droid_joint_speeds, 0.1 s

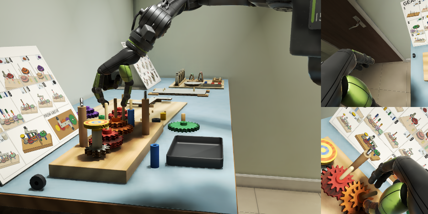R joints 99 66 -117 118 45 -64 86, 478 -318 951, -1 0 -100, 95 -32 0, 29, tips 15 24 124, 24 69 125, 7 69 125, -10 40 66, -22 39 60. L joints 108 6 -63 95 71 -116 81, 425 -45 1272, 0 0 -100, -100 0 0, 96, tips 15 12 123, 21 -106 124, 4 -106 125, -13 -107 122, -28 -104 102. Torso joints 473. Base. Camera 665 493 1108, -35 -91 -20, -93 36 0

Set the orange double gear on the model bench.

[-0.25, -0.08, -0.03, -0.11, -0.25, 0.13, 0.18, 0.69, 0.000, 0.000, 0.000, 0.000, 0.000, 0.000, 0.000, 0.000, 0.000, 0.000, 0.000, 0.000, 0.000, 0.000, 0.000, 0.00, 0.00, 0.00, 0.00, 0.00, 0.00, 0.00, 0.00, 0.000, 0.000, 0.000, 0.000, 0.000, 0.000, 0.000, 0.000, 0.000, 0.000, 0.000, 0.000, 0.000, 0.000, 0.000, 0.000, 0.000, 0.000, 0.00]
